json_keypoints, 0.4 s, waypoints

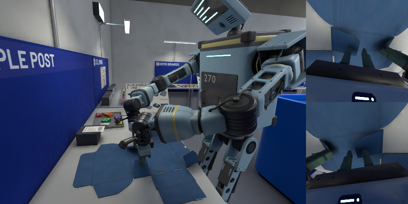R 507 -45 46, -3 34 -94, -1 -94 -34, 30. L 509 75 47, -5 -34 -94, -2 -94 34, 30. Base. Camera 658 644 460, -31 -92 -25, -95 32 3
{"right": {"points": [511.0, -85.6, 158.5, 507.5, -21.4, 54.1, 506.9, -68.4, 37.1]}, "left": {"points": [515.7, 116.2, 159.4, 508.6, 51.4, 55.5, 509.7, 98.6, 38.2]}, "base": [0.0, 0.0, 0.000]}

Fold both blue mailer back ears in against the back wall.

{"right": {"points": [510.7, -81.0, 143.9, 507.5, -16.5, 39.7, 506.8, -63.5, 22.6]}, "left": {"points": [514.7, 112.3, 143.9, 507.6, 47.1, 40.3, 508.7, 94.3, 22.8]}, "base": [-0.5, -0.3, 0.000]}
